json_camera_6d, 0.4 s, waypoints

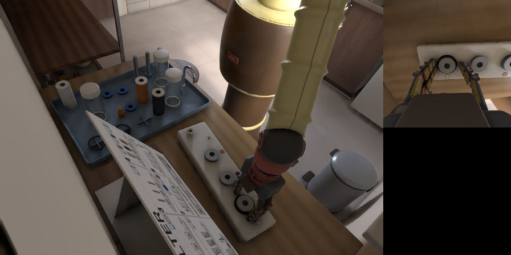R 151 206 705, -7 63 77, -48 -71 53, 67. Base. Camera 720, 8 -63 -77
{"arm": {"position": [0.151, 0.206, 0.705], "rotation": [-0.876, 0.329, -0.351, -0.476, -0.706, 0.525], "gripper": 0.067}, "base": [0.000, 0.000, 0.000]}

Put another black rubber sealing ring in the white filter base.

{"arm": {"position": [0.153, 0.190, 0.685], "rotation": [-0.876, 0.329, -0.352, -0.476, -0.705, 0.526], "gripper": 0.076}, "base": [0.000, 0.000, 0.000]}
